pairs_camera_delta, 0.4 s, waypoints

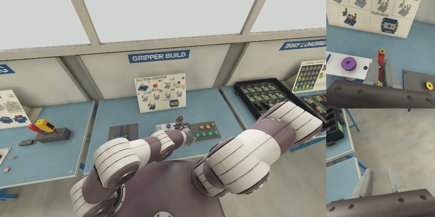R 491 285 650, 67 49 57, -7 79 -60, 39. L 111 105 874, -13 -25 96, 99 -13 10, 15. Base. Camera 889, 0 -60 -80

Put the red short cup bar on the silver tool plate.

R: position x=+0 y=+0 z=+0 | L: position x=+0 y=+7 z=+9 rotation rx=+0.0 ry=+0.1 rz=+0.0 grip=-15 | base forward=+0 left=+0 turn_left=+0.0
